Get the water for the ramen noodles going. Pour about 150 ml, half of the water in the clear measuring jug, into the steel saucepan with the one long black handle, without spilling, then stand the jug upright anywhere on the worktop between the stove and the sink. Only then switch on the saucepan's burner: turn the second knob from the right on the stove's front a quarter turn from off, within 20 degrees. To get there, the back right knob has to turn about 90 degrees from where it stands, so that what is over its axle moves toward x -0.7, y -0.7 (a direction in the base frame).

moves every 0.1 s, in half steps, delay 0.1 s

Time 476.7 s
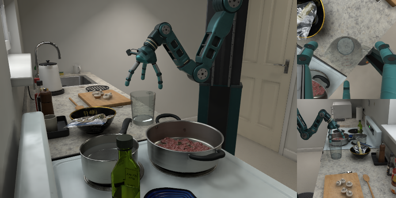C515 R492547504488599508582505557148t500416653i573542652m428542652e557539521

R501500498
hold
R501498494500498500500
R502500492
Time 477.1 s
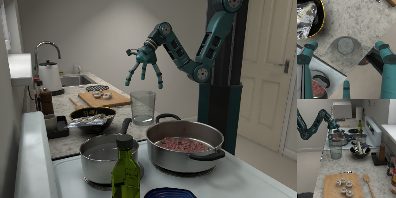C515 R492547504488599508582505557148t500416653i573542652m428542652e557539521

R502500488500496500500
R503500486500496500500
R504498484502494501500
R504498484502494501500
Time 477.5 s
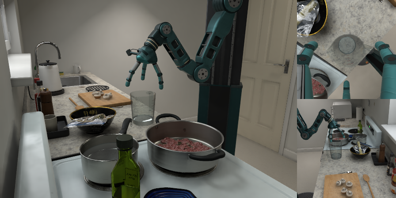C515 R492547501488599507581505559148t500416653i573542652m428542652e557539520

R505498482504492502500
R506498480503492504500
R508496477503490504500
R508496477503490504500
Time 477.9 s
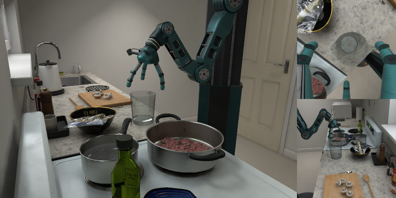C515 R494547497486599509577505563148t500416653i573542652m428542652e558539519

R509496475505488503500
R509496475507488504500t500501500i499499500m501499500
R511496472506486506500t500505501i494497502m506497502
R512496470506486506500t500502500i498499500m502499500
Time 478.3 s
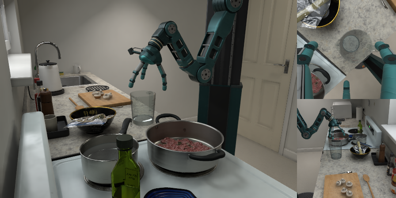C515 R495546492482598511571505570148t500417653i572541652m428541652e559539516

R513496471506486506500t500504501i495497502m505497502
R514494469508484506500t500511503i485492504m514492504
R517494468508482506500t500503499i499499499m501499499
R518496466508482506500t500504501i494496501m507496501
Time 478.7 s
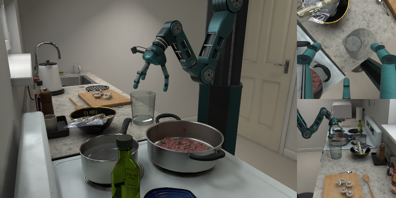C515 R498545486476596514563504578128t500426655i561535656m438536656e561539514

R518496466508482506500t500495498i506504497m494504497
R520496467510482507500t500501499i501501498m499501498
R521496468510482507500t500506500i494497500m506497500
R522496467510480507500t500517502i480488502m520488502
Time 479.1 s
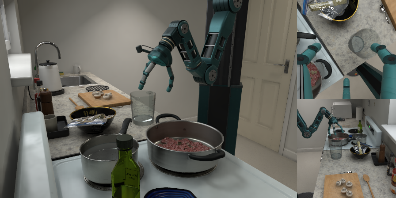C515 R501544480470594516554502584133t500424653i564537653m436537653e563539511

R525496466511480508500t500502499i500500499m500500499
R525498466511480508500t500504499i497498499m503498499
R528498465511478508500t500494498i508504498m492505498
R530498466511478508500t500499499i498499499m502499499
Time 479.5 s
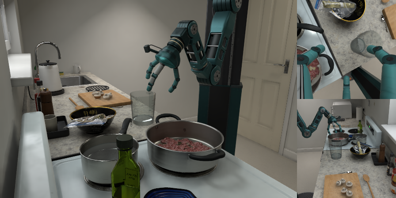C515 R507543472461590519539497592113t500434653i555532654m445532654e567540509

R530500466513478509500t500500499i503502499m497502499
R530502466514478508500t500504499i500500499m500500499
R531502467516476508500t500503500
R533502468516476508500t500504500i498499500m502499500
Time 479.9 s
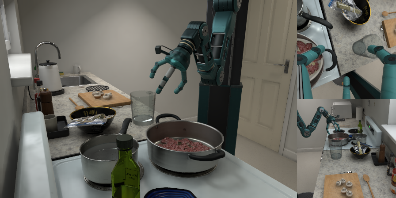C515 R513543465452585521524490596115t500434652i557533652m443533652e570540507

R535504469516476508500t500504501i496497501m504497501
R537504470516476508500t500510501i487492501m513493501
R539504469518474509500t500502500i497499500m503499500
R539506469518474509500t500506500i491495500m509495500
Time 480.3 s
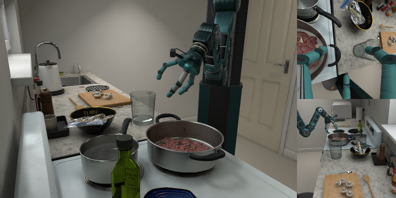C515 R520543459443579521508480598098t500442653i549528653m451528653e575541506

R540506472518474509500t500496499i502501499m498501499
R539506473517474511500t500501499i500500499m500500499
R541508474518474512500t500501500i498499500m502499500
R541510474519474510500i499499500m501499500
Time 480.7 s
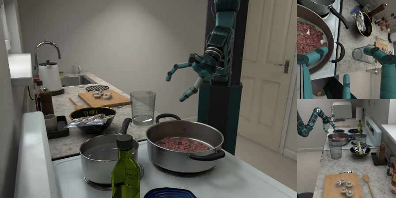C515 R528544453433572519492467594097t500442652i548528652m452528652e579541506

R543510475521474511500t500502500i497498500m503498500
R543510475521474511500t500508500i491495499m509495499
R544512478521474511500t500504500i499499500m501499500
R544512481521474511500t500507499i491495499m508495499
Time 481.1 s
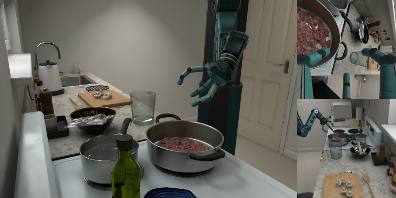C515 R536546448424563516479453585083t500448652i542524652m458524652e584541506

R546514482522472514500t500502500i502501500m499501500
R545514483522472514500t500502500i500500501m500500501
R544516485522474514500t500501501i502501501m498501501
R545516488523474512500t500503500i498499500m502499500
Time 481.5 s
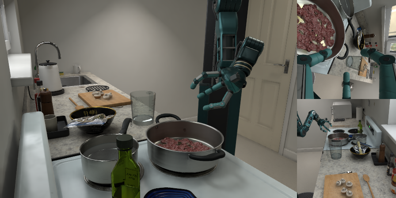C515 R546549444415552509469437572081t500451652i542524653m458524653e587542507

R545516488525474513500i496498499m504497499
R544516490524474515500t500510498i487493497m513492497
R543520491524476515500t500501500i499499500m501499500
R542520493524476515500t500509499i490494498m510494498
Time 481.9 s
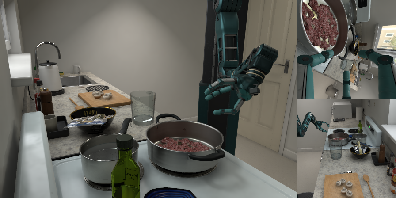C515 R555552442409542501465423553064t500458651i534520651m466520651e590542509

R543520496526476516500t500501501i502501501m498501501
R542520498525476518500i500500501m500500501
R541522499523476517500t500500501
R538522500523478517500
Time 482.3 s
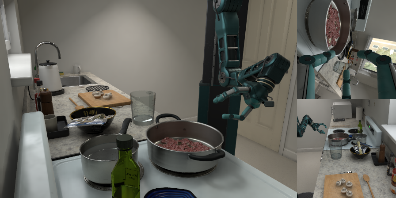C515 R562555441406532493467412535062t500460652i533519652m467519652e593543511

R535522503523478517500t500501500
R533520502523480517500
R531522505523480517500
R531522505523482517500
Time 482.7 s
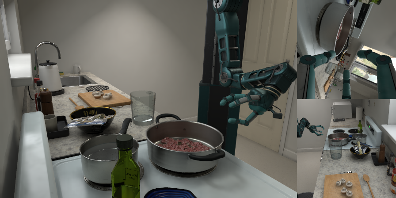C515 R571560441404521481476404513062t500461653i534520652m466520652e594543513

R528522508523482517500
R528520508521482516500
R525520509519484515500
R522520510519486515500
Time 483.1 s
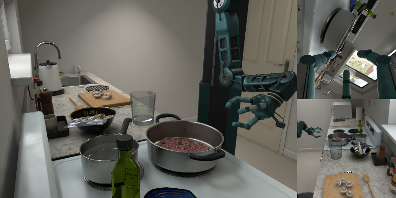C515 R577564442405513471488401496062t500461653i534520652m466520652e596543515

R520520509518486517500
R518518509517488516500
R515516510516488513500
R511514508514490512500
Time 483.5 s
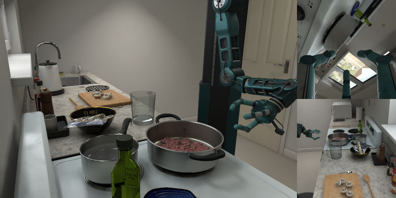C515 R581568444407506463500402483062t500461653i534520652m466520652e596543516

R511514508512490511500
R511512508510492510500
R509510509510494510500
R506508506509494509500
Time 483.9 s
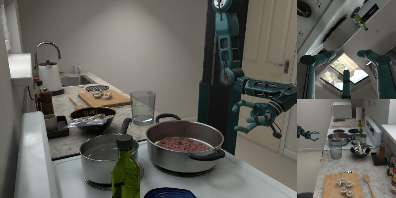C515 R583570446410502458509404475062t500461653i534520652m466520652e597543517

R504508505506494506500
R504506505504496505500
R503504504
R502502501504500502500
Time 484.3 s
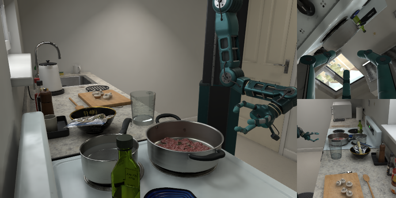C515 R584572447411500454515406471062t500461653i534520652m466520652e597543518

R500502500502500501500
hold
R500500500
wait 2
R500506500e499506502
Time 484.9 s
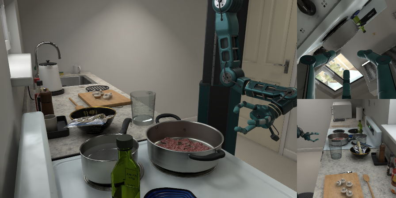C515 R584572447411500454516406470062t500461653i534520652m466520652e597543517

R500516500e499518502
R500530500e499530502
R500540500e500540500
R500550500e500544500
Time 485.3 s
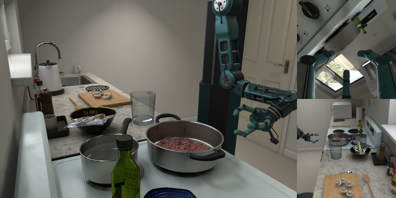C515 R584576447411500454516406470062t500461653i534520652m466520652e597547517

R500556500e501546498
R500552500e500544500
R500546500e500544500
R500542500e499544502
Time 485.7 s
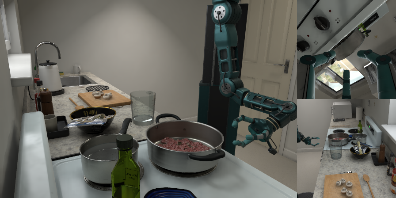C515 R584586447411500454516406470062t500461653i534520652m466520652e597556517

R500542500e499544502
R500544500e500544500
R500544500e500544500
R500544500e500544500
